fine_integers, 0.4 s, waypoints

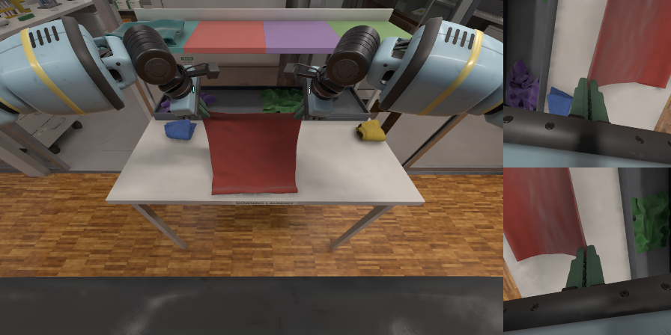R 614 -136 1035, 45 21 -87, 89 0 46, 2. L 618 133 1036, 45 -21 -87, -89 1 -46, 2. Base. Head 0 52. Camera 171 0 1344, 62 0 -78, 0 -100 0
61384,-13552,103541,19778,20775,7005,196,61773,13346,103649,-19663,20859,-7122,195,0,0,0,-12,9000

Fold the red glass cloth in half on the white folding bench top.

67216,-13623,102524,19436,20535,7373,0,67468,13133,102657,-19364,20575,-7485,0,-4,0,-1,-5,8976
